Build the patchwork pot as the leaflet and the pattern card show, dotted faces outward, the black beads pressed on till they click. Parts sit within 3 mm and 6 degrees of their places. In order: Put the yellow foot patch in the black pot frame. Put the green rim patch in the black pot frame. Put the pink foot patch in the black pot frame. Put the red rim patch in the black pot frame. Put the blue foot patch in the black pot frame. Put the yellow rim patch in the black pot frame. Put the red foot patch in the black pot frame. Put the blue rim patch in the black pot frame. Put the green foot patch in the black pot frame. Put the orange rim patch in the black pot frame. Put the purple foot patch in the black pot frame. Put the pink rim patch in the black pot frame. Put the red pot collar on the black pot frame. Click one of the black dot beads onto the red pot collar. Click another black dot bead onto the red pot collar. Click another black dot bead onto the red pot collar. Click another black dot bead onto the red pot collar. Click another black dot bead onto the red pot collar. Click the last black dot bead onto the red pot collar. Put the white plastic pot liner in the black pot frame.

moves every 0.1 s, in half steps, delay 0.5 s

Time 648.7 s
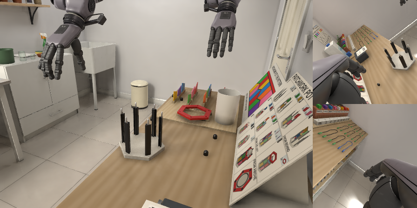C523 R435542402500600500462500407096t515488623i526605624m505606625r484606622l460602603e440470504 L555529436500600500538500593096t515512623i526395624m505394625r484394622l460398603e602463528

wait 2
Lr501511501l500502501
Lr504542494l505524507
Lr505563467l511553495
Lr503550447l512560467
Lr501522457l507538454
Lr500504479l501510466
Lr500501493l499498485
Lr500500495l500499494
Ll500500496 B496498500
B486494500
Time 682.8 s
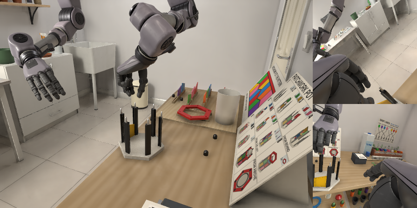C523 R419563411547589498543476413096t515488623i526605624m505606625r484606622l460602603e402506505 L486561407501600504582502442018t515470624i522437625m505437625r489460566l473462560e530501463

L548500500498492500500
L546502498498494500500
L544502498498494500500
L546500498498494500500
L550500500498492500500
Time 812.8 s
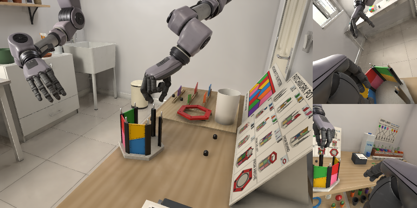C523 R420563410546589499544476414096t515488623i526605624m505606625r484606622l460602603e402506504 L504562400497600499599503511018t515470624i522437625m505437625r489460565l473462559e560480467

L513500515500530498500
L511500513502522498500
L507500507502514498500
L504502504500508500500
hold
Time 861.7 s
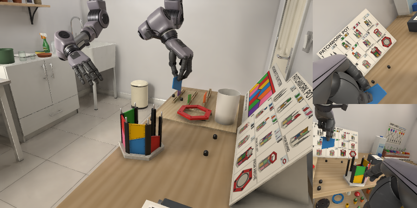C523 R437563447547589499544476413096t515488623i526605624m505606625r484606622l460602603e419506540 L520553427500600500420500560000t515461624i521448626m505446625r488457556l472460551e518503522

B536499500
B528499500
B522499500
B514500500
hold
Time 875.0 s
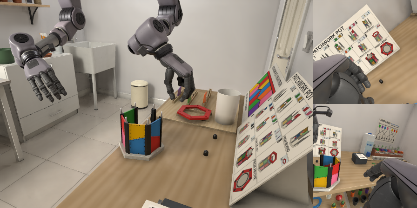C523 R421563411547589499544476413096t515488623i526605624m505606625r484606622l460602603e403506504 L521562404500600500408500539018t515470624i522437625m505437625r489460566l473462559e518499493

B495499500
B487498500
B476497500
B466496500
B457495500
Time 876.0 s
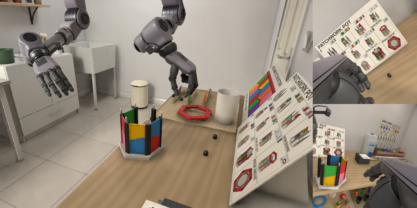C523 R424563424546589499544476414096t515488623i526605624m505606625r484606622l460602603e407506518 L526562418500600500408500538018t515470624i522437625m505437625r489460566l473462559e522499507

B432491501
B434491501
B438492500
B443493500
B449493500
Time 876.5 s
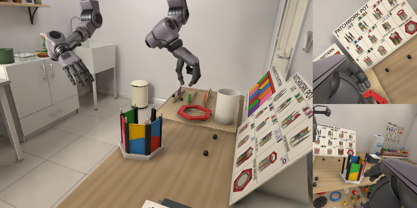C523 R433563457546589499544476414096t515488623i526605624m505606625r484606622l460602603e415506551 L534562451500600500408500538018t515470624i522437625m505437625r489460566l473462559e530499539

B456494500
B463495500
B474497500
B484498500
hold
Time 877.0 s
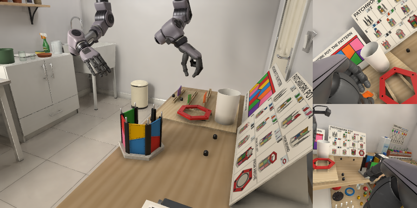C523 R442563490547589499544476414096t515488623i526605624m505606625r484606622l460602603e423506583 L543562484500600500407500538018t515470624i522437625m505437625r489460566l473462559e539499572

hold
hold
hold
hold
hold
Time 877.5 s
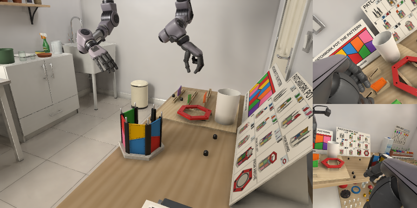C523 R445563502546589499544476414096t515488623i526605624m505606625r484606622l460602603e427506596 L546562497500600500407500538018t515470624i522437625m505437625r489460566l473462559e542499584

hold
L500508500
L500516500
L500522500
L500528500
L500534500
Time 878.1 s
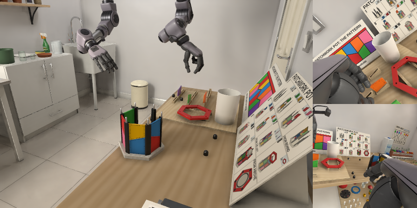C523 R445563502546589499544476414096t515488623i526605624m505606625r484606622l460602603e427506595 L546562496500600500407500538018t515470624i522437625m505437625r489460566l473462559e542499584

L498538500
L498540500
L500542498
L500542498
L500540500
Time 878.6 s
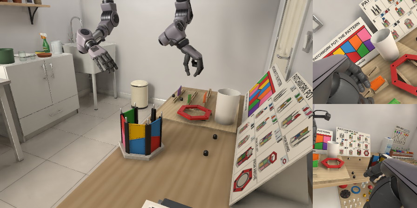C523 R445563502546589499544476414096t515488623i526605624m505606625r484606622l460602603e427506596 L546567496500600500407500538018t515470624i522437625m505437625r489460566l473462559e541499583

L500540502
L502538500
L502538500
L500540498
L500536498
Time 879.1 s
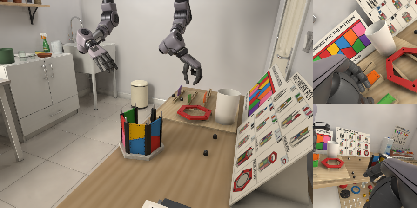C523 R445563502546589499544476414096t515488623i526605624m505606625r484606622l460602603e427506596 L546578496500600500407500538018t515470624i522437625m505437625r489460566l473462559e539501580

L500530500
L500522500
L500518500
hold
hold
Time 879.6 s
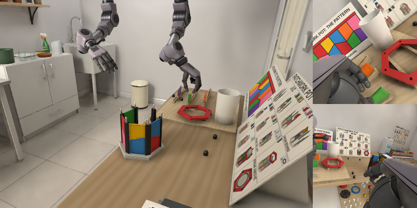C523 R445563502546589499544476414096t515488623i526605624m505606625r484606622l460602603e427506596 L546589496500600500407500538018t515470624i522437625m505437625r489460566l473462559e537503576

L500500500
hold
Lt500498500i500502500m500502500
Lt500495500i500505500m500505500
Lt500495500m500505500
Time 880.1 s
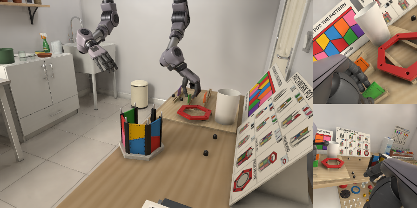C523 R445563502546589499544476414096t515488623i526605624m505606625r484606622l460602603e427506596 L546595496500600500407500538018t515470624i522437625m505437625r489460566l473462559e536503573

Lt500495500i500505500m500505500
Lt500495500i500505500m500505500
Lt500496500i500505500m500505500
Lt500495500i499506500m500505500
Lt500499499i500502499m500501499
Lt501492497i500503498m500503498r500500499l500500499
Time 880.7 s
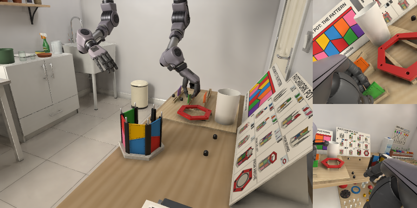C523 R445563502546589499544476414096t515488623i526605624m505606625r484606622l460602603e427506596 L546595496500600500407500538009t515465624i522441625m505441625r489460566l473462559e536503573

Lt502485494i500505497m500505496r500500497l500500497
Lt502482493i499508497m500507496
Lt502484494r500500497
Lr500500497l500500498
Ll500500498
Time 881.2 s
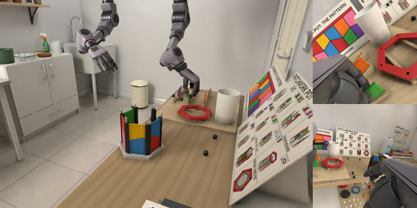C523 R445563502546589499544476414096t515488623i526605624m505606625r484606622l460602603e427506596 L546595496500600500407500538002t515462625i521446626m505446626r489460566l473462559e536503573

Lr500500497l500500498
Ll500499498
Lr500499497l500499498
L500498500
L500492500r500499498l500499498
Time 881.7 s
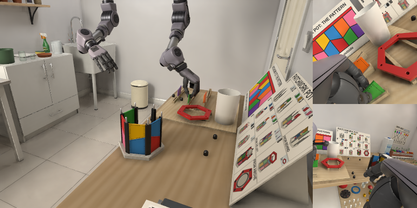C523 R445563502546589499544476414096t515488623i526605624m505606625r484606622l460602603e427506596 L546595496500600500407500538000t515460624i521446625m505446625r489460561l473462555e536503573

L500484502
L500476502r500499499
L498470500
L498462500
L500458500
L502456502
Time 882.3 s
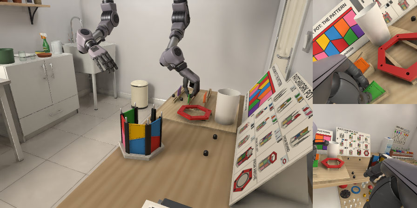C523 R445563502546589499544476414096t515488623i526605624m505606625r484606622l460602603e427506596 L546594496500600500407500538000t515460624i521446625m505446625r488459557l473461553e536503574

L502454500
L500460500
L500464500
L500478500
L500490500500502500500
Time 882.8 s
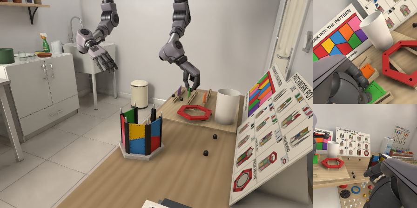C523 R445563502547589499544476414096t515488623i526605624m505606625r484606622l460602603e427506596 L546584496500600500407500538000t515460624i521446625m505446625r488458556l472460552e538501579

L498492500500510500500
L498490500500520500500
L500488500500530500500
L502486500500534500500
L502484500500536500500
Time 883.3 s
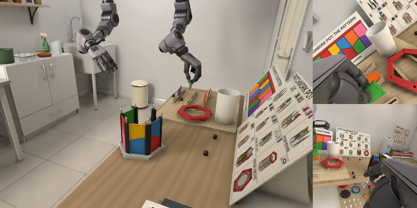C523 R445563502547589499544476414096t515488623i526605624m505606625r484606622l460602603e427506596 L546575496500600500407500538000t515460624i521446625m505446625r488458556l472460552e540500581

L500484500498538500500
L500486500498538500500
L500486502500536500500
L500484500500536502500
L498486500500536502500
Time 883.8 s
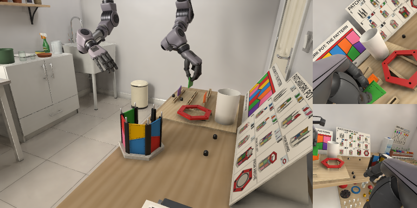C523 R445563502547589499544476414096t515488623i526605624m505606625r484606622l460602603e427506596 L546572496500600500417500556000t515460624i521446625m505446625r488458556l472460552e543498586

L496486500500536500500
L492486501500536500500
L490486501500536500500
L490488501498536500500
L490490501500536502500i499509496m500507497r500499499l500499499
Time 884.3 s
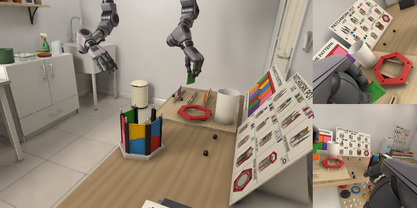C523 R445563502547589499544476414096t515488623i526605624m505606625r484606622l460602603e427506595 L546568496500600500442500581000t515460624i521446625m505446625r488458556l472460552e552492591

L488490499500536502500
L488490499500536500500
L488494501500536500500
L486494501500538500500
L486494501500538500500
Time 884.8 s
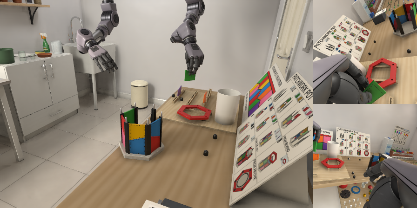C523 R445563502547589499544476414096t515488623i526605624m505606625r484606622l460602603e427506596 L544564497501600500476501597000t515460624i521446625m505446625r488458556l472460551e562486593

L486494501500536502500
L488494499500536502500
L488496499500536500500
L486498501500536500500
L484496501500536500500
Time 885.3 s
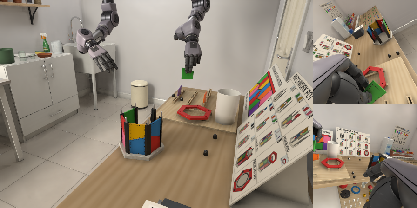C523 R445563502547589499544476414096t515488623i526605624m505606625r484606622l460602603e427506596 L541562496501600500508500600000t515460624i521446625m505446625r488457556l472460551e568483592

L486496501500536500500
L486494501500538500500
L486494501500538500500
L486496501502536500500
L486496501502536500500
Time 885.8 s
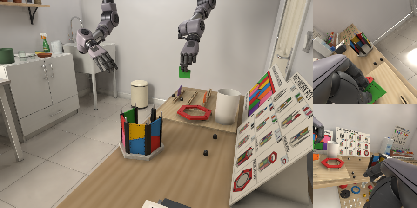C523 R445563502546589499544476414096t515488623i526605624m505606625r484606622l460602603e427506596 L537561497500600499541501591000t515460624i521446625m505446625r488457556l472460551e575480588

L486494499500536502500
L486496499500536502500
L488496499502534500500
L488496499502530500500
L492498499500522500500
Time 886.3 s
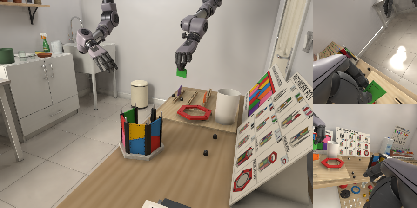C523 R445563502546589499544476414096t515488623i526605624m505606625r484606622l460602603e427506596 L533560497501600499572500569000t515460624i521446625m505446625r488457556l472460551e583477579

L496498500500516500500
L498498500
hold
hold
B501500500
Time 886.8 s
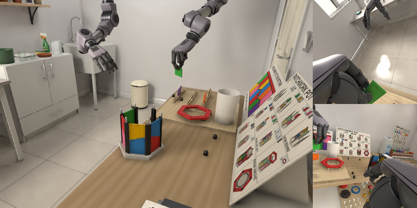C523 R445563502546589499544476414096t515488623i526605624m505606625r484606622l460602603e427506596 L529558497500600499589500545000t515460624i521446625m505446625r488457556l472460551e586476571

B506501500
B514502500
B524503500
B534504501
B543505501
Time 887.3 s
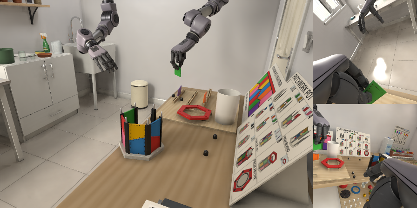C523 R445563502546589499544476414096t515488623i526605624m505606625r484606622l460602603e427506595 L529558497500600499592500539000t515460624i521446625m505446625r488457556l472460551e587476569

B550506500
B557507500
B561508501
B565508501
L500500498500502500500 B565508501
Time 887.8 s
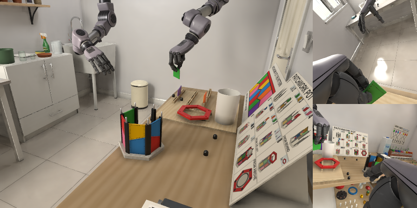C523 R441563488546589499544476414096t515488623i526605624m505606625r484606622l460602603e423506581 L525558483500600499592500539000t515460624i521446625m505446625r488457556l472460551e583476555

B566509501
B565508501
B562508501
B558507500
B553506500
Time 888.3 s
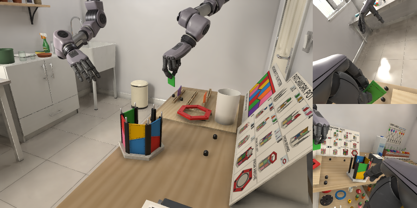C523 R432563455546589499544476414096t515488623i526605624m505606625r484606622l460602603e414506548 L516558450500600499592500539000t515460624i521446625m505446625r488457556l472460551e574476522

B546506501
B537505501
B529504500
B520502500
B510501500
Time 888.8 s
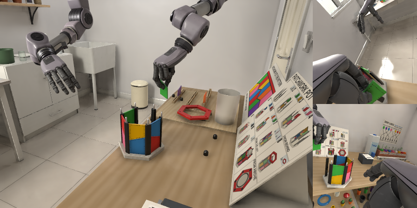C523 R425563424547589499545476414096t515488623i526605624m505606625r484606622l460602603e407506521 L509558420500600499592500539000t515460624i521446625m505446625r488457556l472460551e567476495

hold
hold
hold
hold
hold
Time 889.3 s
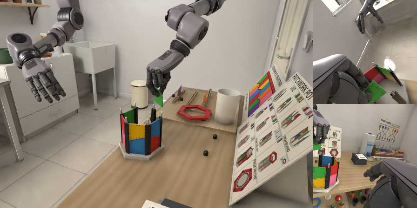C523 R420563407546589499545476414096t515488623i526605624m505606625r484606622l460602603e402506501 L504558403500600499592500539000t515460624i521446625m505446625r488457556l472460551e562476476

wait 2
L500502502496502500500
L500504504494504503500
L498506504492504503500
L500506504492502503500
L498506504492502503500
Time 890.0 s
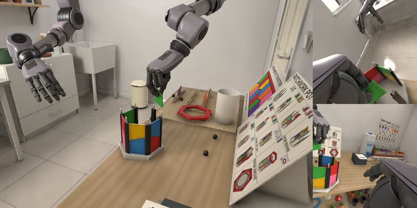C523 R421563408546589499545476414096t515488623i526605624m505606625r484606622l460602603e402506501 L505558404500600499592500539000t515460624i521446625m505446625r488457556l472460551e562476476

L500506504494504501500
L500508502496502500500
L500510502
L500512502
L500512500
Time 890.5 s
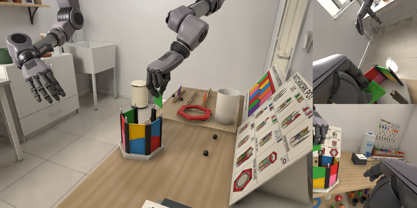C523 R421563408546589499545476414096t515488623i526605624m505606625r484606622l460602603e402506501 L504560404498600493593504536000t515460624i521446625m505446625r488457556l472460551e562476479

L500510500
L500510500
L500510500
L500510500
hold
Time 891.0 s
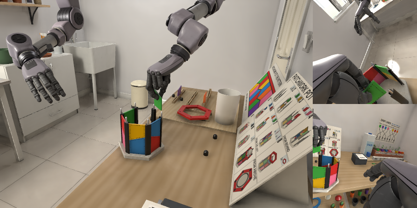C523 R421563408546589499545476414096t515488623i526605624m505606625r484606622l460602603e402506501 L504562405498600491594505535000t515460624i521446625m505446625r488457556l472460551e560477480

hold
hold
hold
hold
L500500502
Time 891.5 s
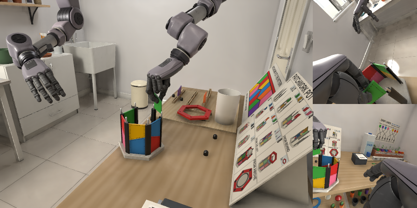C523 R421563408546589499545476414096t515488623i526605624m505606625r484606622l460602603e402506501 L504565405498600491594505535000t515460624i521446625m505446625r488457556l472460551e558479480

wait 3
L500502500
L500504500
L500506498
L498506498
L498504500
L498502502
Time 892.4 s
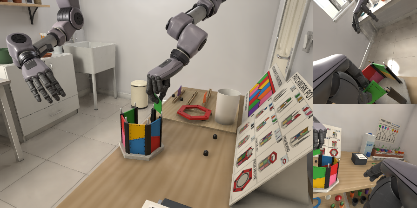C523 R421563408546589499545476414096t515488623i526605624m505606625r484606622l460602603e402506501 L504565405498600491594505535000t515460624i521446625m505446625r488457556l472460551e558479481

L500502502502502500500
L500504500504502502500
L502504498504500502500
L502504498504500502500
L502504498504500502500
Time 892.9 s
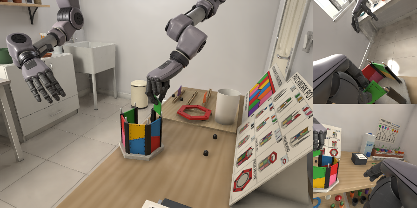C523 R421563408546589499545476414096t515488623i526605624m505606625r484606622l460602603e402506501 L504566405498600491594505535000t515460624i521446625m505446625r488457556l472460551e557480481

L502504498504500502500
L500506500
L500508498502500502500
L500508498
L500508498502500502500
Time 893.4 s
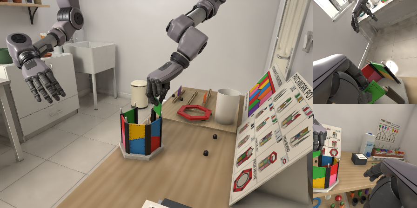C523 R421563408546589499545476414096t515488623i526605624m505606625r484606622l460602603e402506501 L504567405497600494594505534000t515460624i521446625m505446625r488457556l472460551e557481479

L500510500
L500510500502500500500
L500510500
L500512500
L500512500
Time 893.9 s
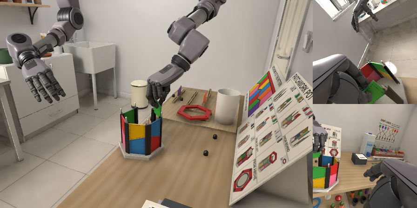C523 R421563408546589499545476414096t515488623i526605624m505606625r484606622l460602603e402506501 L504569405495600496594506535000t515460624i521446625m505446625r488457556l472460551e556482477

L500510500
L500512500
L500512500
L500510500
L500510500
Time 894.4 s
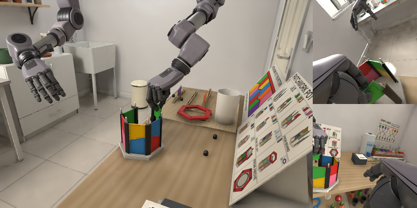C523 R421563408546589499545476414096t515488623i526605624m505606625r484606622l460602603e402506501 L504572405495600498594506535000t515460624i521446625m505446625r488457556l472460551e555484477

L500512500
L500512500
L500512500
L500510500
L500510500
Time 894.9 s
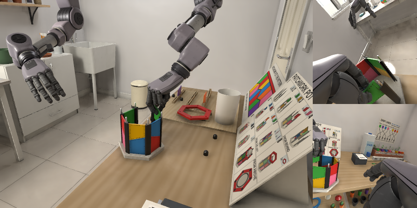C523 R421563408546589499545476414096t515488623i526605624m505606625r484606622l460602603e402506501 L504575405495600498594506535000t515460624i521446625m505446625r488457556l472460551e552486477

L502510498
L502508500
L500504500
hold
hold
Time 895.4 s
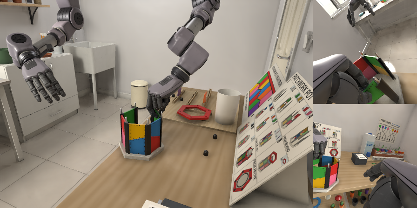C523 R421563408546589499545476414096t515488623i526605624m505606625r484606622l460602603e402506501 L504578405495600498594506535000t515460624i521446625m505446625r488457556l472460551e550487477

Lt503486495m500506498
Lt501493498i500504499m500503499
Lt499500500i500499500m500500499
Lt500501500m500499500
hold
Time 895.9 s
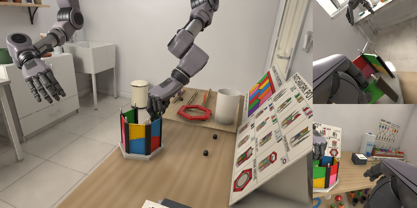C523 R421563408546589499545476414096t515488623i526605624m505606625r484606622l460602603e402506501 L504580404495600498594506535000t515460624i521446625m505446625r488457556l472460551e549488476

Lt500501500i500499500m500499500
Li500498500m500498500
Lt500505500i501495500m500494500r500501501l500500501
Lt500507500i501494500m500493500r500502505l500501504
Lr500503506l501503505
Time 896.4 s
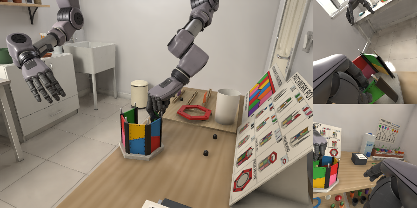C523 R421563408546589499545476414096t515488623i526605624m505606625r484606622l460602603e402506501 L504580404495600498594506535002t515462624i521445625m505445625r488457556l472460551e549488476

Li500497500r500502507l501502506
Lr500501505
Lr500500504l500500503
L500498500l500500502
L500496500
